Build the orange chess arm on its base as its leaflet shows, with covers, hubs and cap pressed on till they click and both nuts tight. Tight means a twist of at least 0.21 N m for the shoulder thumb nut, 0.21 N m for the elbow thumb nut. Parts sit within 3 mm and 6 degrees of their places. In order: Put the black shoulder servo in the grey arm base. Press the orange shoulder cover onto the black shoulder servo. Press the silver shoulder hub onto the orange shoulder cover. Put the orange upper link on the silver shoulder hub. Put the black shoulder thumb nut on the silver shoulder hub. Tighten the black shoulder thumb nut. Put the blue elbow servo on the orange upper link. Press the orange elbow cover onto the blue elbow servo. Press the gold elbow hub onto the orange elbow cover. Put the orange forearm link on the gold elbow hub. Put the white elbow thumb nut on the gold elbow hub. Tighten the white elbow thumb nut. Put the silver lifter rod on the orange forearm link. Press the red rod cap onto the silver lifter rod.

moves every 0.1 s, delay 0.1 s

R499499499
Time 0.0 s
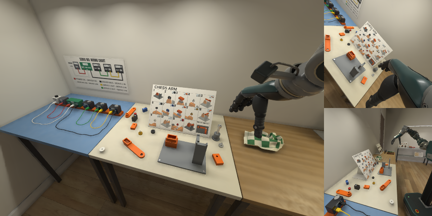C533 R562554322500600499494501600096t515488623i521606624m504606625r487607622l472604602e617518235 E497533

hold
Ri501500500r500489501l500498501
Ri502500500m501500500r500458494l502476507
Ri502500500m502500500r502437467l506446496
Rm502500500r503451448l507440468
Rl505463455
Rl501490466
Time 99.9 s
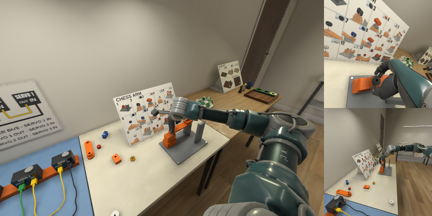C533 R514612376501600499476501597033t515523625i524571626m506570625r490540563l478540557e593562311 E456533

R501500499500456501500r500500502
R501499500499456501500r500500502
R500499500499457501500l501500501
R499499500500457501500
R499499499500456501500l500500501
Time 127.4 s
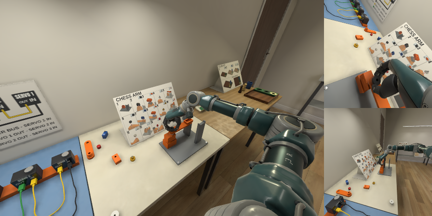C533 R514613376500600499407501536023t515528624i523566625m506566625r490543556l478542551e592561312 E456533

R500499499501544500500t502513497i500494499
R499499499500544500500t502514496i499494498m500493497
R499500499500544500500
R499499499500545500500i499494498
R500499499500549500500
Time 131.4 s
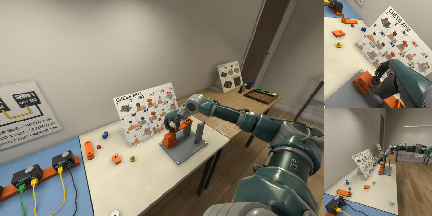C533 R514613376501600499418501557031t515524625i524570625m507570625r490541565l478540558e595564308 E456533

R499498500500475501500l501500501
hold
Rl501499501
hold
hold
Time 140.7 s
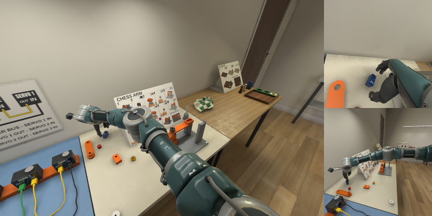C533 R410630390500600498505502600062t515508624i524585625m506585625r490540566l478539559e483565327 E456533

hold
hold
hold
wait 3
R502499498
hold
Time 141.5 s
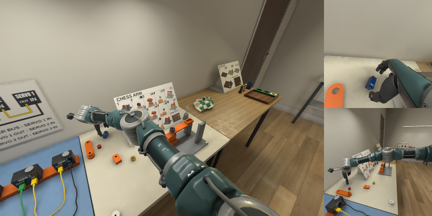C533 R410630391500600499505501600062t515508624i524585625m506585625r490540566l478539559e482566326 E456533

hold
hold
R501504498t500504500i500496500m500497500
R501509498t500506500i500494500m500495500
R501512498
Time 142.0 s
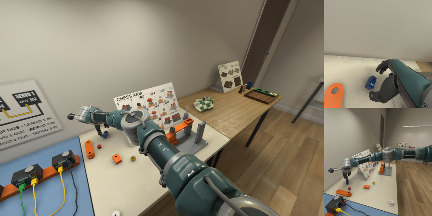C533 R410632391500600499505501600056t515511624i524582625m506583625r490540566l478539559e482567326 E456533

R501512498t500505500i500495500m500495500
R501509498t500504500i500495500m500495500
R501506498t500504500i500495500m500495500
Rt500504500i500495500m501496500
Rt500504500i500496500m501496500
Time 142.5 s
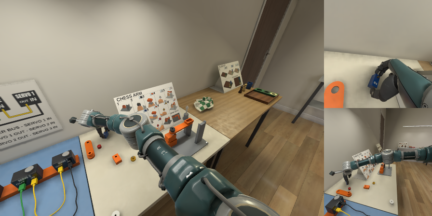C533 R411637391500600499505501600043t515517624i524575625m506576625r490540566l478539559e481569325 E456533

Rt500503500i500496500m500496500
Rt500504500i500496500m500496500
Rt500499500i500501500m500496500
Rt500503500i499499500m500499500
Rt501512498i499494499m500496499r500500498l501500499
Rt501522495i499490498m499492497r500500497l501500497
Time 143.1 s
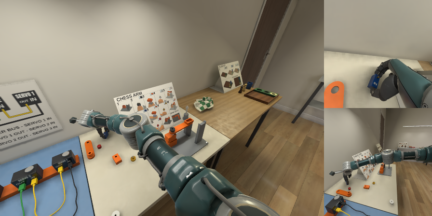C533 R411637391500600499505501600038t515519624i524572625m507571625r490540566l478539559e481569325 E456533

Rt501523494i499489497m499490496r500500497
Rt502523494i499487497m499488496r500500497l501500497
R501498497r500500497
R503491494r500500497l500500498
R505484488r500500497l500500498e513486511
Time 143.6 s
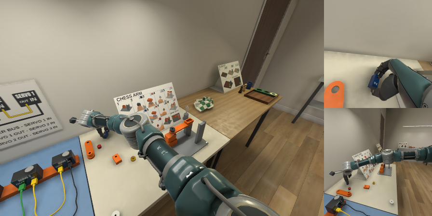C533 R411636390500600499505501600034t515521624i524570625m506570625r490540560l479540555e482568326 E456533

R511480477e524479518
R516480467t502516497i498492498m500493498r500501498l500501498
R521479460t502520496i498490498m500491498r500501498l500501498
R525475453t502522495i498489498m500490497
R531471450t502523494i499488497m500489496r499501499l500501499e538476513
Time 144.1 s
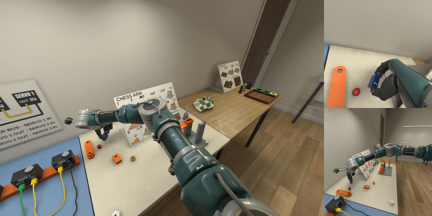C533 R420625374499600500505500600035t515521624i523571625m506571625r490541557l479541552e500557336 E456533

R540467456
R549467469r500502499l500501499
R556468488
R560471505
R560473517e561490500
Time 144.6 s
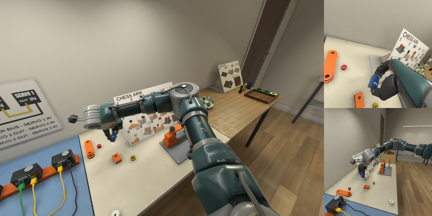C533 R442609362499600500505500600034t515521624i524570625m506570625r490543556l478542551e520548340 E456533

R559475523e559493496
R558476525e559496491
R560478525
R561479524
R562483523
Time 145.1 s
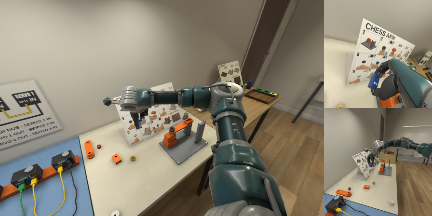C533 R476596376499600499504501600034t515521624i524570625m506570625r490543556l478542551e558547335 E456533

R563489522
R563495520500503500500
R561500517501510501500
R558504514502519502500
R553508512502529504500
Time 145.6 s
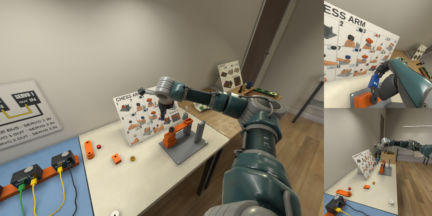C533 R508595386498600500518500598034t515521624i524570625m506570625r490543556l478542551e579554324 E456533

R550510510502537506500
R549511509501540507500
R549510509501538507500
R548508509500533506500
R541507507500524505500
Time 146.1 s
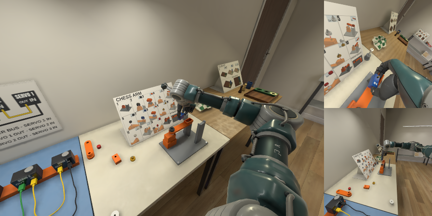C533 R532600392488599506571504571034t515521624i524570625m506570625r490543556l478542551e585557320 E456533

R527508504500513503500
R514507501
R505504500
R501500499
hold
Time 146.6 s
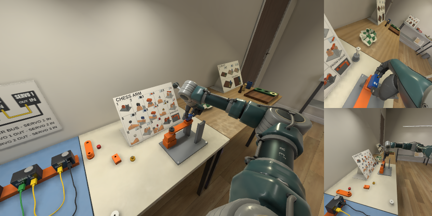C533 R542603394486599508581507558034t515521624i524570625m506570625r490543556l478542551e588558317 E456533

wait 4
R499499499
hold
hold
hold
R499500498
R498502498501500499500
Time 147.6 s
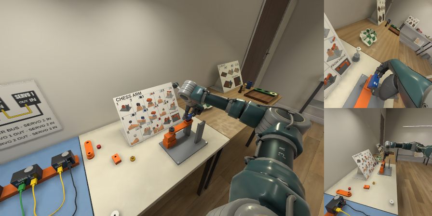C533 R541603394486599508581507558034t515521624i524570625m506570625r490543556l478542551e587558317 E456533

R498504498
R499504498501500499500
R500503498
R501502498
R502501498
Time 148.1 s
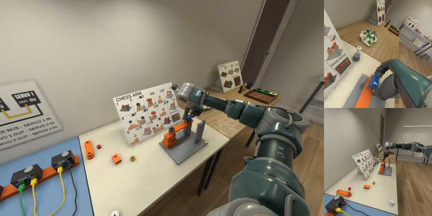C533 R541605394487599509581505558034t515521624i524570625m506570625r490543556l478542551e587558317 E456533

R503500498
R503500498
R504499498
R503499498
R502500498499501499500
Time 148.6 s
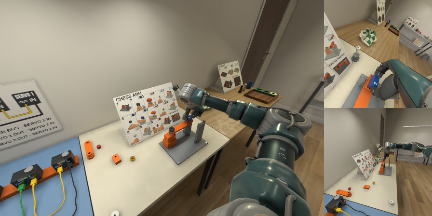C533 R543606394487599509581505558034t515521624i524570625m506570625r490543556l478542551e588558316 E456533

R500502499498501497500
R497503500497500494500
R495503501497500492500
R496503501497500493500
R497504500497500495500e491496508
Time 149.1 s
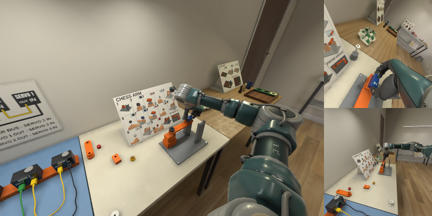C533 R542607394496600505582501557034t515521624i524570625m506570625r490543556l478542551e585557320 E456533

R498505499498500496500e493496506
R498504499499500497500e494497505
Re497499502
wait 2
Rt501514497i499493498m500494498
Rt500502500i500499500m500499500
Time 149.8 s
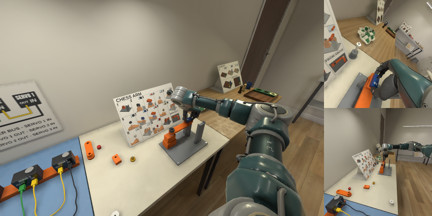C533 R541610394501600502582498557034t515521624i524570625m506570625r490543556l478542551e581557323 E456533

Rt500499500i500501500m500501500
Rt500499500i500501500m500501500
Rt500498500i500502500m500502500
Rt500498500i500502500m500502500
Rt500493500i500508500m500507500r500499502l500499502
Ri500508500m500508500r500499504l500499503
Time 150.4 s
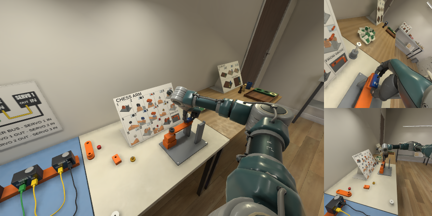C533 R541610394501600502582498557041t515517624i524574625m506574625r490543556l478542551e581557322 E456533

Rt500496500r500497505l501498506
Rr500499506l500499504
Rl500500503
Rr500501503l500500502
Rr500500502
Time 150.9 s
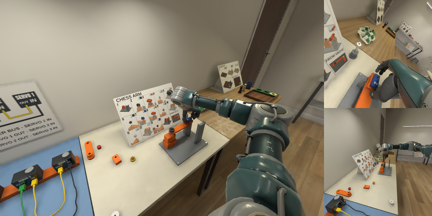C533 R541610394501600502582498557054t515512624i524581625m506581625r490540563l478540557e581557322 E456533

hold
Rr500500501l501500501
R500498499
R500494499
R500486498l500499501
R498476497500496500500
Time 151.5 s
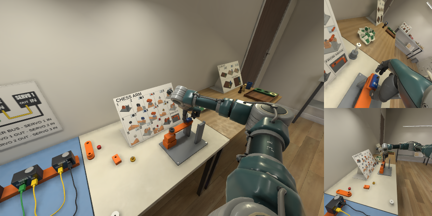C533 R541609394501600502582498557054t515512624i524581625m506581625r490541566l479540559e581557322 E456533

R493466495500488499500
R484465492500479499500
R471475486499470499500
R461491481499464500500
R458505479499462500500
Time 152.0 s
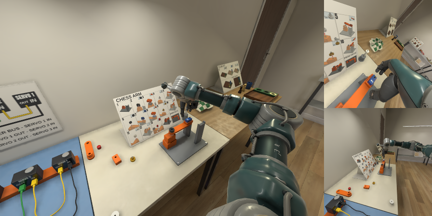C533 R530595389501600501551498586054t515512624i524581625m506581625r490541566l479539560e585557320 E456533

R459514479500462500500
R458518480500462500500
R458519480499462500500
R458519479499462500500
R458519479499462501500
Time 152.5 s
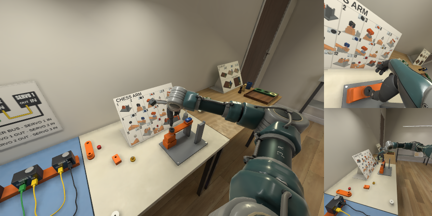C533 R508604380501600501485499599054t515512624i524581625m506581625r490541566l479539560e587558318 E456533

R458519479499462501500
R458519480499462501500
R458519480500462501500
R458519480500463501500
R458519480499463500500
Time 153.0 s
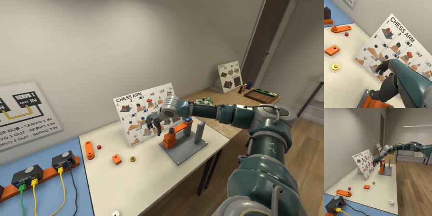C533 R488612371501600501430500571054t515512624i524581625m506581625r490541566l479539560e583558321 E456533

R458519480499462500500
R458519480499462501500
R459519480500462501500
R459518480500462501500
R459518480500462500500
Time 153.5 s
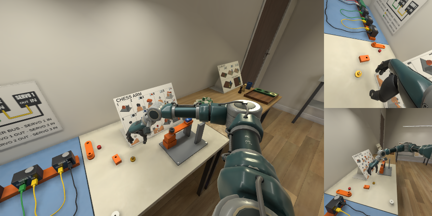C533 R467622360500600500400500510054t515512624i524581625m506581625r490541566l479539560e568559331 E456533

R458518481500462500500e445492521
R459518481500463500500e441493517
R462514483501466501500e446504511
R469515482500471500500e453516506
R478509488500479501500e465511503
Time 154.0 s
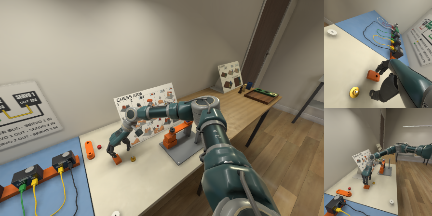C533 R446632351500600500415500447054t515512624i524581625m506581625r490541566l479539560e541560340 E456533

R487505492500487500500
R494501496
R499500498500499500500
hold
hold
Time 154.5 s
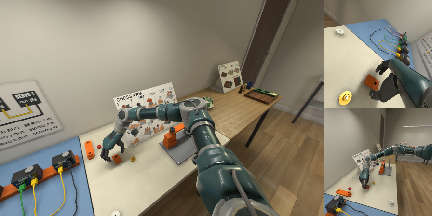C533 R441633349500600499425499434054t515512624i524581625m506581625r490541566l479539560e530563341 E456533

hold
R499504499t500505500i500495500m500496500
R499510498m500495500
R500513498t500505500i500495500m500495500
R500512499t500504500i500495500m500495500
R500509499t500504500i500495500m500495500
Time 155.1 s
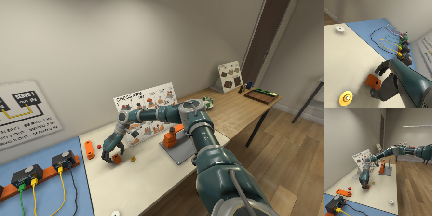C533 R441637348500600499425499434045t515517624i524576625m506577625r490541566l479539560e530565341 E456533

R500506499t500504500i500495500m500495500
Rt500504500i500495500m500495500
Rt500504500i500495500m500495500
Rt500505500i500495500m500495500
Rt500505500i500495500m500495500
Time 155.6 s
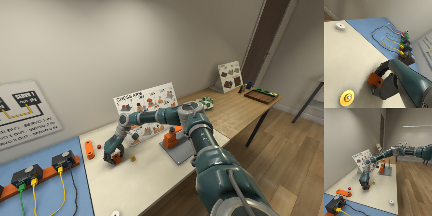C533 R441640349500600499425499434031t515522625i524568625m506569625r490541566l479539560e529566341 E456533

Rt500501500i499499500m501500500
Rt501509498i499496499m500497499l500500499
Rt501518495i499492498m500493497r500500497l501500497
Rt502524492i499489496m499489495
Rt502522493i498488496r500500497l501501497
